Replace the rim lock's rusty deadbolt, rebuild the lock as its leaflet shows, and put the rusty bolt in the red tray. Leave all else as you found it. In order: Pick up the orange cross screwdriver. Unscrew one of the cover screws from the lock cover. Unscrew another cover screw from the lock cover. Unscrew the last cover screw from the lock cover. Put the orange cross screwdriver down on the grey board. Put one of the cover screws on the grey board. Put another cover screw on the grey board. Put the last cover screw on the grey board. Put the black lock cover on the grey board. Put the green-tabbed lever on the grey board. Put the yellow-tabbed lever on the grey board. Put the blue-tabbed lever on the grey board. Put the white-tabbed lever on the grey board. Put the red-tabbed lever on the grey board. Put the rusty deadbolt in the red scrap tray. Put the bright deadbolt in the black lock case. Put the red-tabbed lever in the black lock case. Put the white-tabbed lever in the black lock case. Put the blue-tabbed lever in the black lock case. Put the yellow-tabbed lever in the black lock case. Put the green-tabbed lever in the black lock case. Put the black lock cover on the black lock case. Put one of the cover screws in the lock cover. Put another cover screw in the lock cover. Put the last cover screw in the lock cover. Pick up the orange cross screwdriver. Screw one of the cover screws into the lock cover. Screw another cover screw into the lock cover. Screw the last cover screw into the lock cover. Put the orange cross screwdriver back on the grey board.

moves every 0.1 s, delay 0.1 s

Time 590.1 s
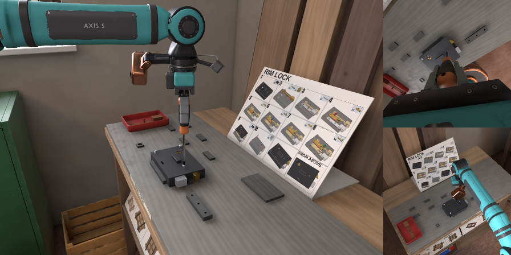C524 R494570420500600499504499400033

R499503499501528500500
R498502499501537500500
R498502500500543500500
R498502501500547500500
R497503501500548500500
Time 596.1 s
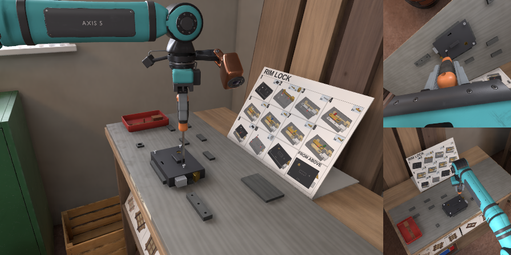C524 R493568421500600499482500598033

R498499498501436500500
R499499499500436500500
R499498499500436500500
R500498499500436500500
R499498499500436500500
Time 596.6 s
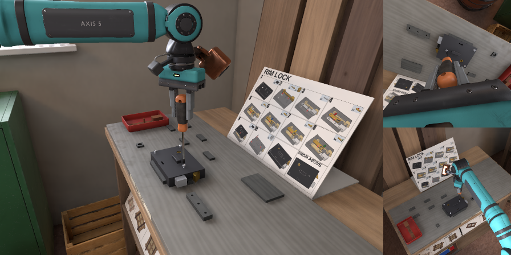C524 R493568421500600500408500540033

R499499499500436500500
R499499499500437500500
R501498499500437501500
R502498499500436501500
R502498499500436501500
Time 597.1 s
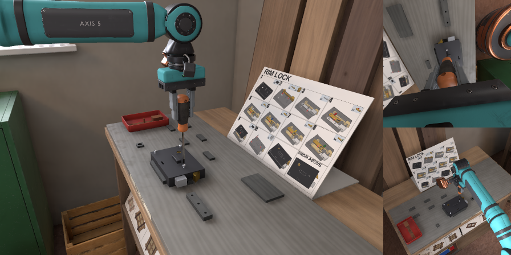C524 R493568420500600500416500446033

R500499499500437500500
R499499499500442500500
R499499500500449500500
R499498501499462500500
R500498501499475500500
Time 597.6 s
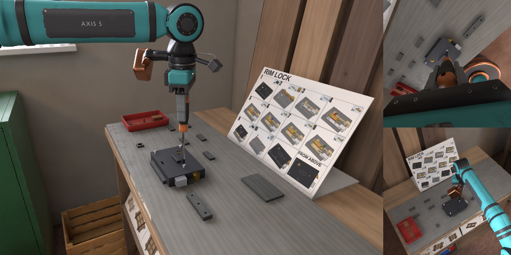C524 R494568420500600500489500401033

R499498500499487500500
R499499500
hold
hold
hold
hold
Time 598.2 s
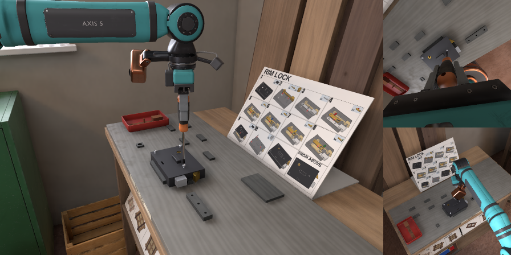C524 R494568420500600499506499400033

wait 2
R499498500500499500500
hold
R499499500
R500500500
R500502499
R500503499
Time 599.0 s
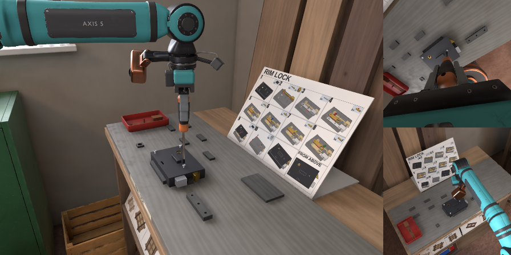C524 R494568420500600499507499400033

R499504499
R499503500
R499503500500501500500
R499501500500504500500
R499502500500509500500
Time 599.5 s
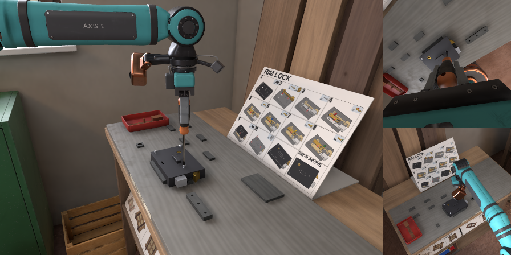C524 R494570420500600499506499400033

R499502500500518500500
R499502500500527500500
R498502498501536500500
R498502498501543500500
R498502498501547500500
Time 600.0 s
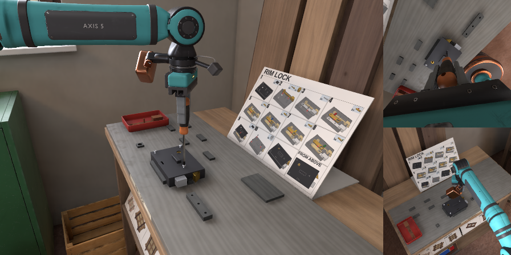C524 R494570420500600500470500405033

R498501500500548500500
R498501502499548500500
R498501501500548500500
R499501501500548500500
R499502500501548500500
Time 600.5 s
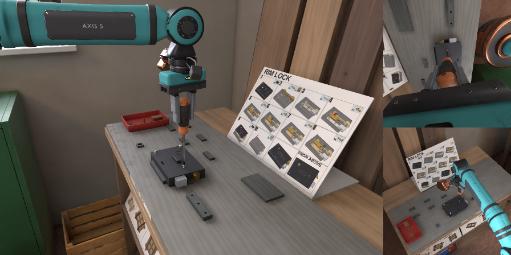C524 R493570420500600500414499449033

R499501502500549500500
R497501502500549499500
R497501502500549499500
R498501501501548499500
R499501501501548500500
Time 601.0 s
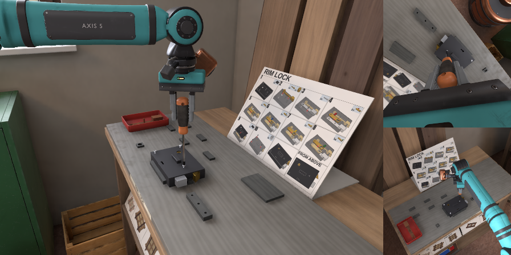C524 R493570420500600499402500520033

R499501501501548500500
R500501500501548500500
R498501501501548499500
R498501502500549499500
R498501502500549499500
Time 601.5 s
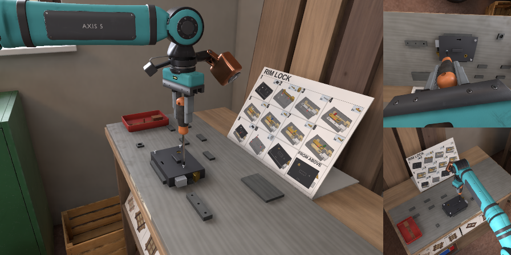C524 R493570420500600500441500581033

R500501503500548500500
R501501502501548500500
R501501502501548500500
R500501501501549499500
R501501501501549499500
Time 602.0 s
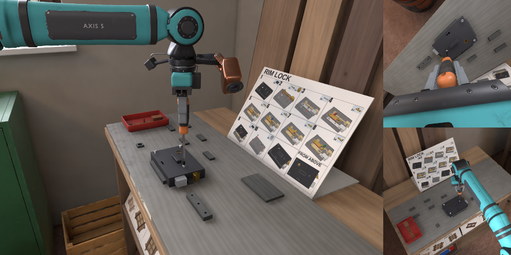C524 R493570421500600499510501599033

R501501501501548499500
R502501501501548500500
R501501501501548499500
R500501500501549499500
R500501500501548499500
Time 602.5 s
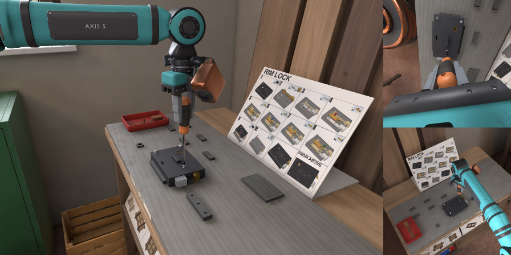C524 R494570421499600499575501567033

R500501500501544499500
R500501501500539499500
R500501501500530499500
R500501500501521499500
R502501500501511500500
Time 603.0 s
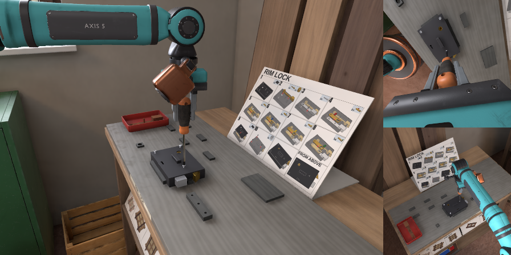C524 R494570421500600499599500513033

hold
R500501500501502499500
hold
hold
hold
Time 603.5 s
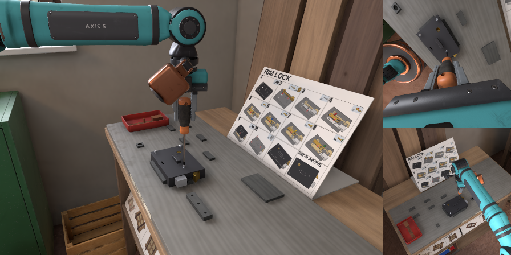C524 R494570421500600500600500506033

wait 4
R499498500
R499496500
R499494500
R499493501500499499500
R499494500500494499500
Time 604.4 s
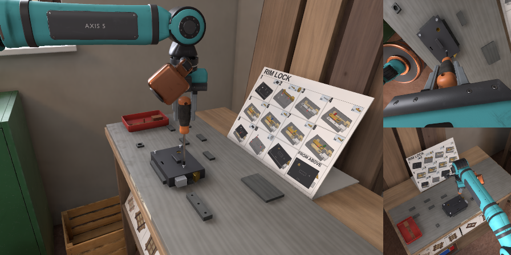C524 R494570421500600500600500506033

R499496500500487500500
R499498500500475500500
R498498501500463500500
R498499501500451500500
R498499501500443500500
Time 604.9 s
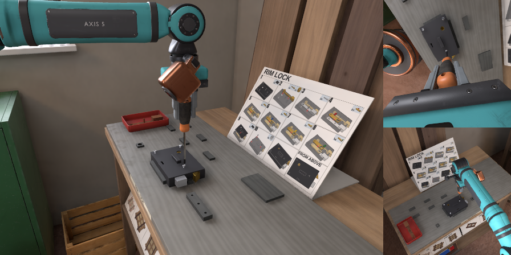C524 R494568421500600500595500533033

R497499500500439499500
R497498500500437499500
R496498500500436499500
R497498500500436500500
R497499500500436500500
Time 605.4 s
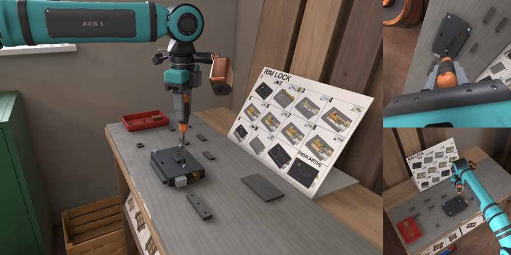C524 R493568421500600500531500595033

R498499498501436500500
R498499498501436500500
R499499498501437500500
R499499499500437500500
R499498499500436500500
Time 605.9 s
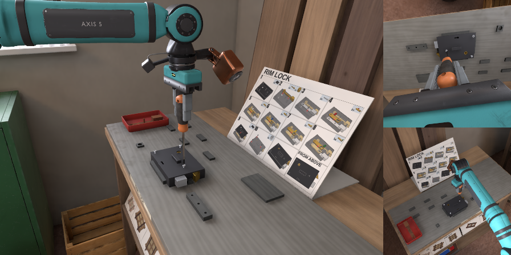C524 R493569421500600500438500578033

R499498499500436500500
R499498499500436500500
R500498499500436500500
R500498498500436500500
R501499498500436501500
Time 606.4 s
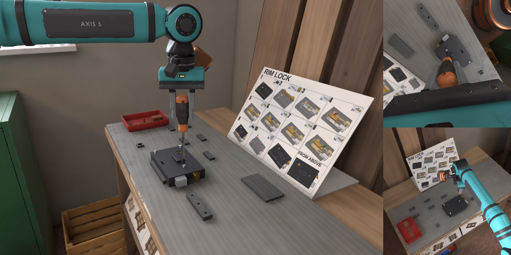C524 R493569421500600500400500492033

R500499498500437501500
R501499499500437501500
R500499499500437500500
R501499500500442500500
R501498501499449500500
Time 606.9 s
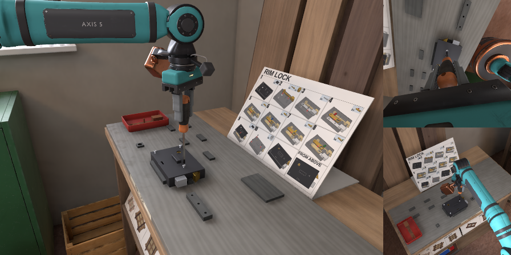C524 R494569420500600500451500413033

R500498501499462500500
R500498501499474500500
R499498499500487500500
hold
R499499500500499500500
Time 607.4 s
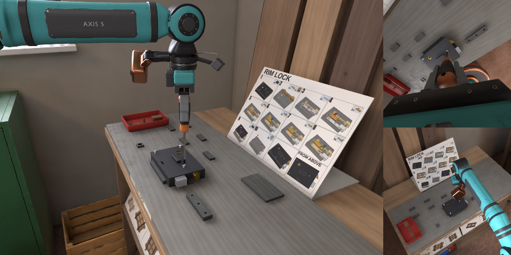C524 R494568420500600500505500400033

hold
hold
hold
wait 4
R498500500
R498502500500499500500
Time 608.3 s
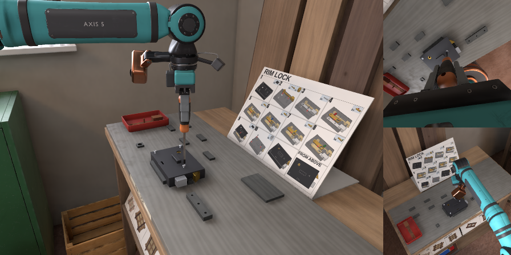C524 R494569420500600500506500400033

R499503500
R500504500
R500503500
R500502499501501500500
R498501499501504499500
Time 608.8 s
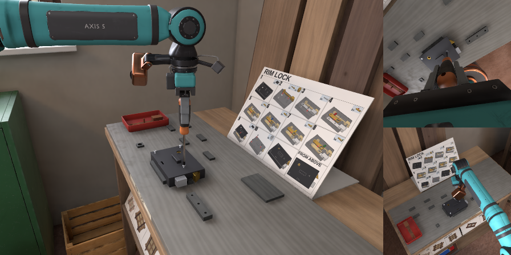C524 R494570420499600499507499400033

R497501500500509499500
R498501500500519500500
R498501500500528500500
R499501499501538501500
R497501500500544500500
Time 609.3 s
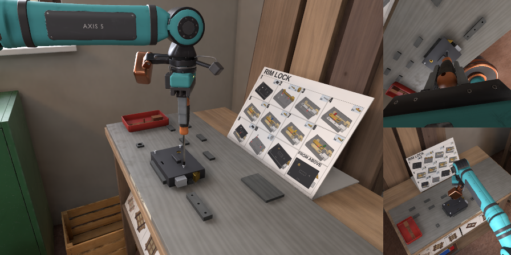C524 R494570420500600500482500402033

R497502501500547500500
R497502501500548500500
R497502500501548500500
R497502500501548500500
R497502501501548500500
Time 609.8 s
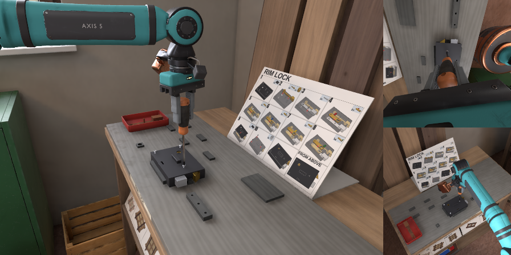C524 R493570420500600499422500438033

R499502500501548501500
R499502500501549501500
R497502500501549500500
R498502500501549500500
R498502500501548500500
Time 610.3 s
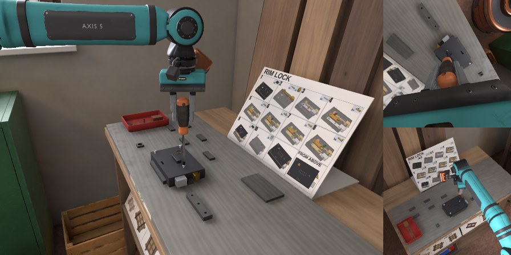C524 R493570420500600500400500507033

R498501501501548500500
R498501502500548500500
R499501502500548500500
R499502502500548500500
R500501501501549500500
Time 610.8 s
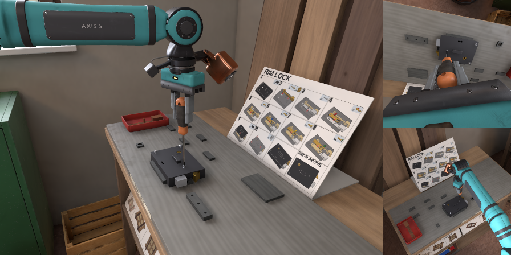C524 R493570420500600500431500572033

R500501501501549500500
R500501501501549500500
R499501502500548499500
R500501502500548499500
R500501502500548499500
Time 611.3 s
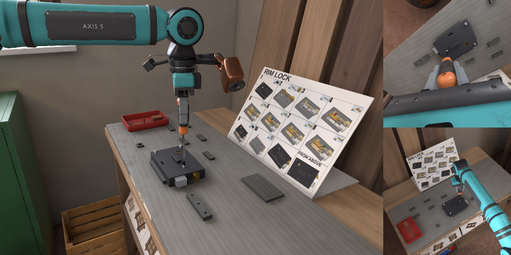C524 R493570421500600500497500600033

R501501501501548500500
R501501500501548500500
R500501500501548499500
R500501501500549499500
R500501501500549499500
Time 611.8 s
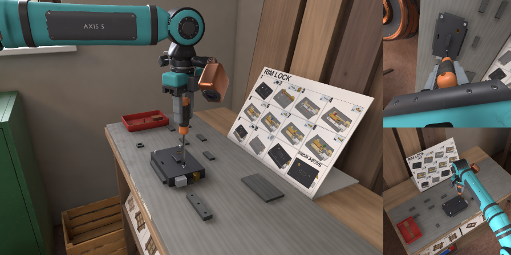C524 R494570421500600500565500576033

R502501501500548500500
R501501499501544500500
R501502499501538500500
R499502499501529499500
R499502501500520499500
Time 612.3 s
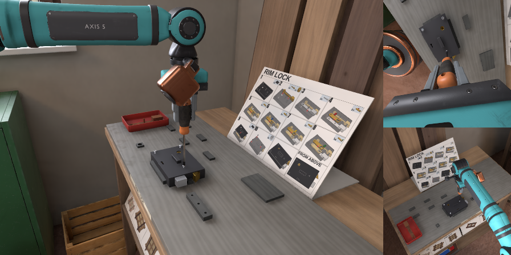C524 R494570421500600500598500520033

hold
hold
hold
R500502500501501500500
hold
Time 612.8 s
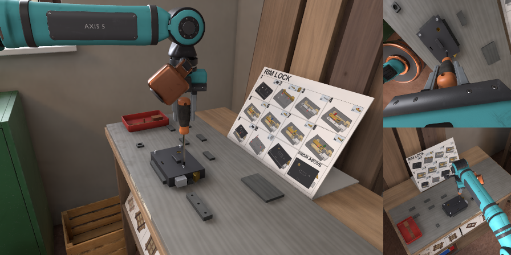C524 R494570421500600499600500507033

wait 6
R499499500
R499496500
R499493500
R498491500501499499500
R498493501500494499500
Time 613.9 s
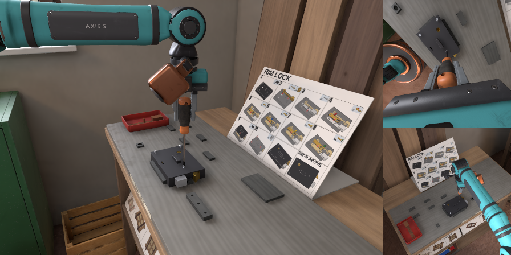C524 R494570421499600500600501506033

R497496500500488499500
R499498500500475500500
R499499500500463500500
R499499500500450500500
R497499500500443499500
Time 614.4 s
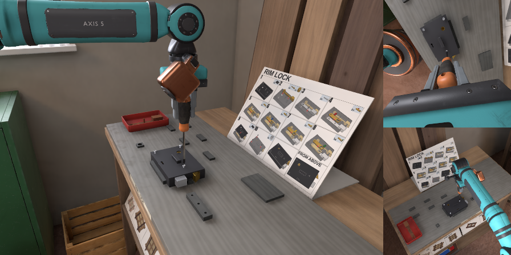C524 R494568421500600500595500533033

R497498500500439499500
R497498500500437499500
R499499500500436500500
R498499499500436500500
R498499499500436500500
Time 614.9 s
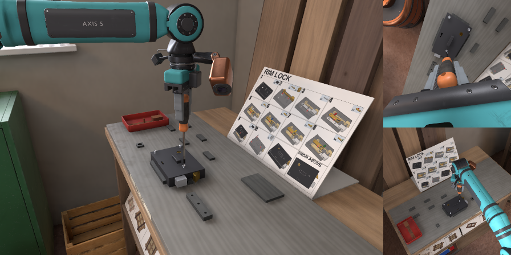C524 R493568421500600500531500595033

R498499498501436500500
R498499498501436500500
R499499498501436500500
R499499499500437500500
R499499499500437500500
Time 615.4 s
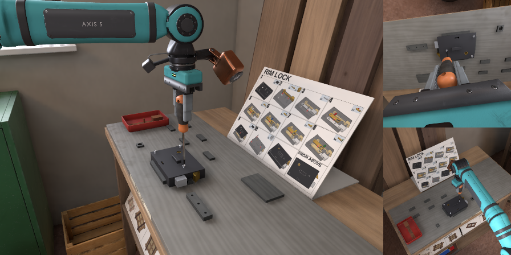C524 R493569421500600500438500578033

R499499499500436500500
R499498498501436500500
R499498497501436500500
R499498498500436500500
R500499498500436500500
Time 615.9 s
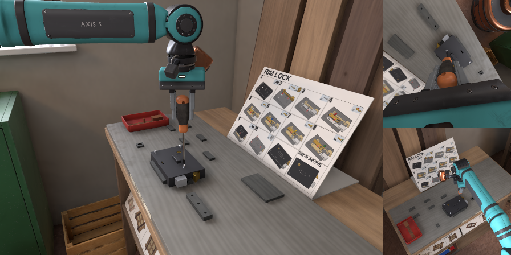C524 R493569420500600500400500492033

R500499500499436500500
R502499500500437501500
R500498502499437500500
R500498500500442500500
R500498500500449500500
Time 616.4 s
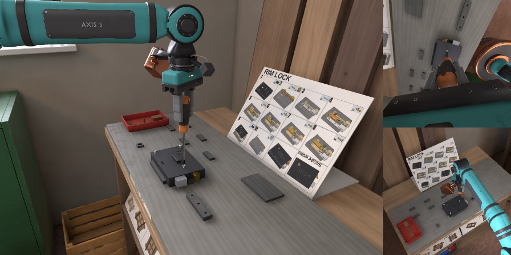C524 R494569420500600500452500412033

R499498500500462500500
R499499501499475500500
R499499501499487500500
hold
hold
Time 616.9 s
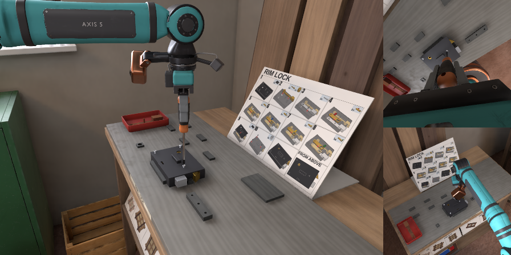C524 R494569420500600500505500400033

hold
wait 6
R498500500
R498502500500499500500
R499503500
R499504500
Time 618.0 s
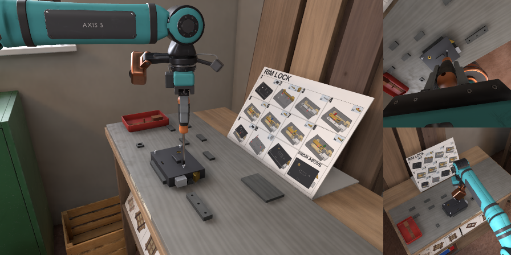C524 R494569420500600500506500400033

R499503500
R497502501500501500500
R498502501500504500500
R499502499501509501500
R499502499501519501500
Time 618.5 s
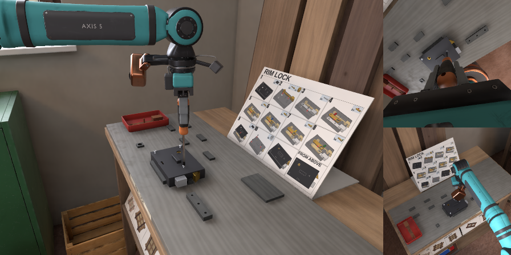C524 R494570420501600499504499400033

R499502499501529501500
R499502500500538501500
R498502500500543501500
R497501501500547500500
R497501499501548500500
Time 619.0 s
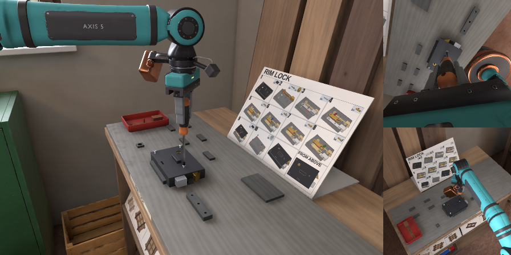C524 R494570420500600499456499410033

R497501500501548500500
R499501500501548501500
R498501501500548501500
R497501500501549500500
R497501500501549500500
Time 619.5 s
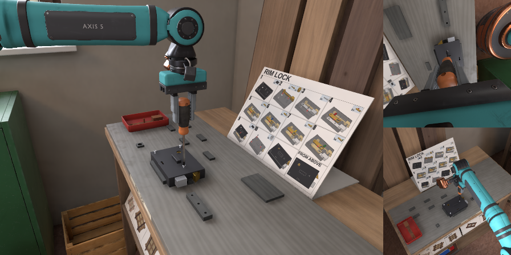C524 R493570420500600499407499463033

R497501501501548500500
R499501503500548501500
R497501503500548500500
R498501502501549500500
R498501500502548500500
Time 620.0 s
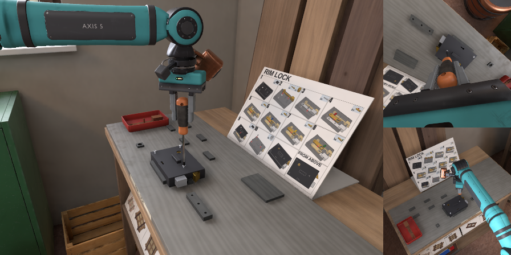C524 R493570421500600499406501535033

R498501501502548500500
R498501502501548500500
R498501501501549500500
R499502501501549500500
R501501501501549501500
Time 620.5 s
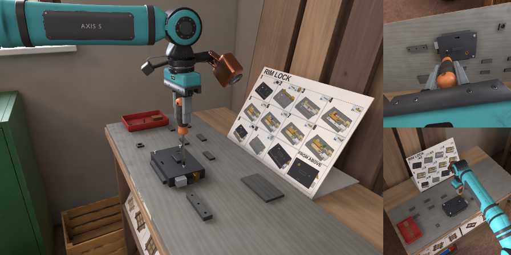C524 R493570421501600500455501589033

R501501501501548501500
R500502501501548500500
R499502502500548499500
R500502502500548500500
R500501503500548500500
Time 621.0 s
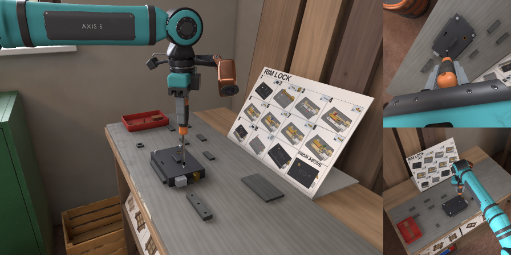C524 R493570421500600500526500596033

R500502501501549500500
R499502501501549499500
R501502500501548500500
R500502500501547500500
R500502500501544500500
